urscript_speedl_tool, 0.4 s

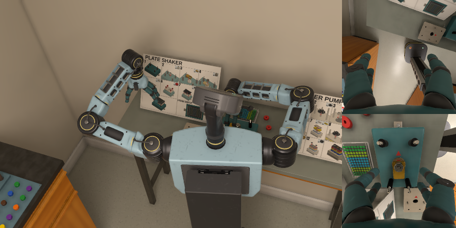R 113 1531 1277, 0 100 0, -39 0 -92, 81, tips 18 -48 131, 19 50 131, -19 50 131, -19 -50 131. L -288 1294 1255, 0 100 0, 99 0 -13, 112, tips 19 66 131, 19 -66 131, -19 -66 131, -19 66 131. Base. Camera 1638, -9 75 66, 99 12 0

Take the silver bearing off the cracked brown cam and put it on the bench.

speedl(in_tool([0.000, 0.001, 0.038, 0.00, 0.00, 0.00]), a=5) # right
rq_move(149) # right
set_thumb([0.000, 0.037, 0.000]) # right
set_index([0.000, -0.035, 0.000]) # right
set_middle([0.000, -0.035, 0.000]) # right
set_ring([0.000, 0.032, 0.000]) # right
speedl(in_tool([0.000, 0.000, 0.000, 0.00, 0.00, 0.00]), a=5) # left
rq_move(0) # left
set_thumb([0.000, 0.000, 0.000]) # left
set_index([0.000, 0.000, 0.000]) # left
set_middle([0.000, 0.000, 0.000]) # left
set_ring([0.000, 0.000, 0.000]) # left
set_base([0.000, 0.000, 0.000])
